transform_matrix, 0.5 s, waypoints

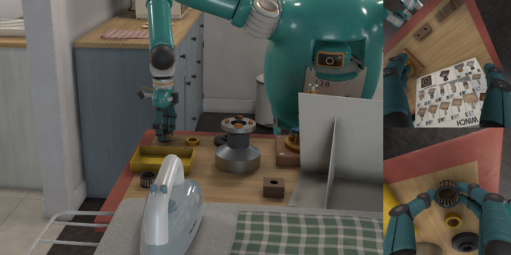R 280 -556 27, 0 0 -100, -93 36 0, 34, tips 0 -27 145, 12 23 146, -12 24 146. L 479 151 303, 0 0 -100, 75 67 0, 126, tips 0 75 145, 12 -74 147, -12 -74 147. Camera 1777 -532 610, -93 4 -35, 4 100 0
right matrix: -0.361 -0.933 0.002 0.280 -0.933 0.361 0.000 -0.556 -0.001 -0.002 -1.000 0.027; gripper: 0.034; thumb: 0.000 -0.027 0.145; index: 0.012 0.023 0.146; middle: -0.012 0.024 0.146
left matrix: -0.666 0.746 0.001 0.479 0.746 0.666 -0.001 0.151 -0.001 0.000 -1.000 0.303; gripper: 0.126; thumb: 0.000 0.075 0.145; index: 0.012 -0.074 0.147; middle: -0.012 -0.074 0.147

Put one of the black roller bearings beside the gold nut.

right matrix: -0.361 -0.932 0.001 0.280 -0.932 0.361 0.001 -0.556 -0.001 -0.001 -1.000 0.023; gripper: 0.019; thumb: 0.000 -0.014 0.142; index: 0.012 0.014 0.144; middle: -0.012 0.015 0.144
left matrix: -0.666 0.746 0.002 0.479 0.746 0.666 -0.002 0.151 -0.003 0.000 -1.000 0.303
